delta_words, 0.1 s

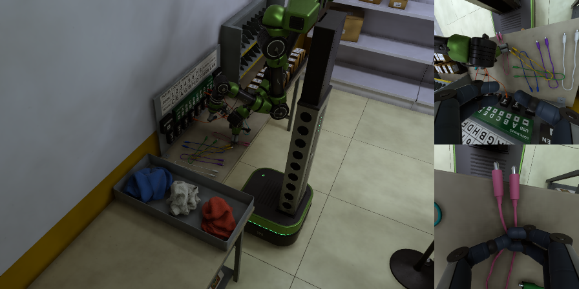R 127 1488 1684, -2 100 -3, -25 -3 -97, 0, tips 0 -2 128, 12 10 128, -12 6 130. L 16 1177 1547, 14 88 45, -63 43 -64, 22, tips 0 20 129, 12 -19 130, -12 -19 131. Base. Camera 1490, 1 67 74, 100 -1 0

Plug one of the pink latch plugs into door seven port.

R left 11 up 9 away 28 tipaway 0 open 1t500507495i500497499m500491496 L right 0 tipaway 0 open 1t500500500i500500500m500500500 B500500500
